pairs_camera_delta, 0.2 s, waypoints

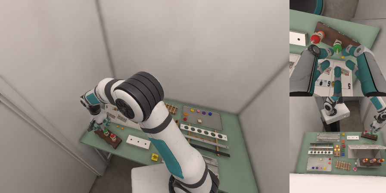R -280 188 783, 0 69 72, -49 -63 60, 40, tips 0 -28 147, 26 -8 146, 17 23 146, -17 23 147, -27 -9 146. Base. Camera 877, 0 -70 -72

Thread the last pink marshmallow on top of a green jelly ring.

position x=+8 y=+1 z=-1 grip=-5 thumb thumb_x=+0 thumb_y=+3 thumb_z=+0 index index_x=-2 index_y=+1 index_z=+0 middle middle_x=-2 middle_y=-2 middle_z=+0 ring ring_x=+2 ring_y=-4 ring_z=+0 little little_x=+3 little_y=+1 little_z=+0 | base forward=+0 left=+0 turn_left=+0.0
